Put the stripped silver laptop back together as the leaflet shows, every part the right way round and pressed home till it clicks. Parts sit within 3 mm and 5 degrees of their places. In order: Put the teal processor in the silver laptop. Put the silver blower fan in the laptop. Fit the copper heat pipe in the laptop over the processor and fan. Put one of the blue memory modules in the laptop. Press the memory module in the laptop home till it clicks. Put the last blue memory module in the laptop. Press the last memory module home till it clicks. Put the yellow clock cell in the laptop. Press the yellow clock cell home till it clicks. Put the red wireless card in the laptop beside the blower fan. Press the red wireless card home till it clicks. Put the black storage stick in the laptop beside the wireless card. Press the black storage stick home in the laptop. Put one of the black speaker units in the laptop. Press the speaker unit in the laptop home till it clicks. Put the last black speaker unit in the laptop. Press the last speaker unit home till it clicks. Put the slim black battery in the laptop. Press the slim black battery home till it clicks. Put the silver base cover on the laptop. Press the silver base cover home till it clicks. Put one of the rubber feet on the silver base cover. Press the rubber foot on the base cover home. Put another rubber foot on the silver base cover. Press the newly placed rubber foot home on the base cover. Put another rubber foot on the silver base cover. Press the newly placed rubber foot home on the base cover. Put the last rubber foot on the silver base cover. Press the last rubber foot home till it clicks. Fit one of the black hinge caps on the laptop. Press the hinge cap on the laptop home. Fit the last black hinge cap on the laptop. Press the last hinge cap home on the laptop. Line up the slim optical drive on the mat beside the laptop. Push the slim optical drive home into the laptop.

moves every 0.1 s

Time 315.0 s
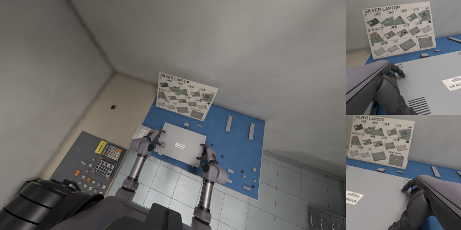C569 R551718260458589517543503590059t517495624i525595626m505544574r489540566l473538560e525648163 L480718285544589487478496403058t515505624i525406626m505456574r489460566l473462559e441648193 E519569

R498502499t495504500 L499503498t500496500
R500494498t495505500i500501500 L498495500499501500500t500495500
R503485497502499499500 L496486502500502501500t500495501
R508479495502499498500t499502501 L493480508502502503500t500499500
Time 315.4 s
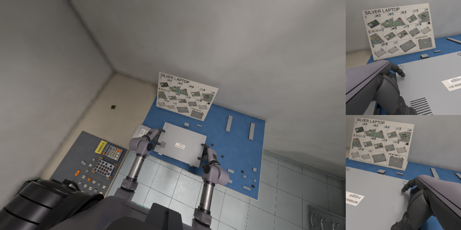C569 R552714260459589518542501591055t513500624i525595626m505544574r489540566l473538560e525647162 L479714286543589486476496403055t515500624i525404625m505456574r489460566l473462559e440648193 E519569

R512477490500499496500t502499501 L491481514503503506500t500501501
R519476480498498493500t502498500i500499500 L487484523506506512500t500502500i500501500
R525474471497497490500 L483486532508508517500
R531472464496497487500 L481488536509508520500
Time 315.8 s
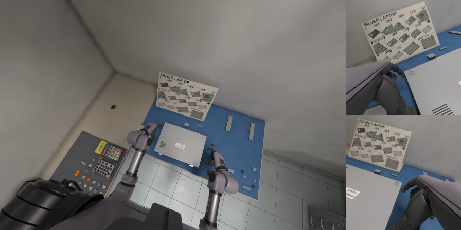C569 R561704250469594514540499592056t515498624i525595626m505544574r489540566l473538560e528645153 L473708296525596491468500405056t515502624i525405625m505456574r489460566l473462559e440650198 E519569

R533471462495497487500 L481489536509508520500
R534470461494497487500 L483491531507507518500
R534470461494497486500 L488493523505505514500
R533471461495497486500 L493496513503503509500
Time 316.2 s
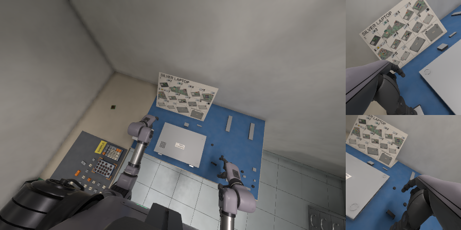C569 R574693236485599507536499593056t515498624i525595626m505544574r489540566l473538560e541637135 L466705308504600499460500408056t515502624i525405625m505456574r489460566l473462559e441652207 E519569

R529474465495497488500
R524479472496498491500 L500501500
R517485481497499493500
R509493489498499496500
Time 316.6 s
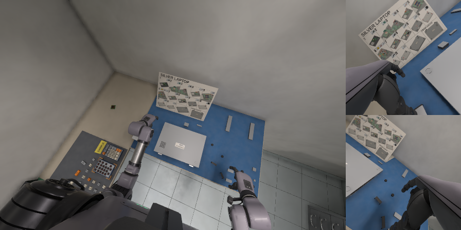C569 R584684224499600501533500594056t515498624i525595626m505544574r489540566l473538560e561622122 L465705309500600500459500409056t515502624i525405625m505456574r489460566l473462559e442652208 E519569

R503497496
hold
hold
R500501500
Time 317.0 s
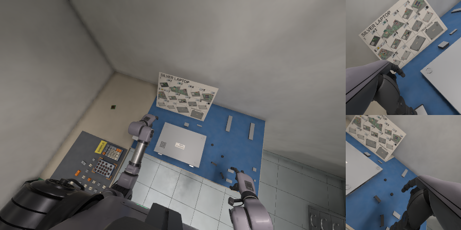C569 R585683223500600500533500595056t515498624i525595626m505544574r489540566l473538560e564620121 L465705309500600500459500409056t515502624i525405625m505456574r489460566l473462559e442652208 E519569

Lt500501500i500498500
Lt500504500i501495500
Lt500506500i500495501
Lt500506500i500496501
Lt500505499
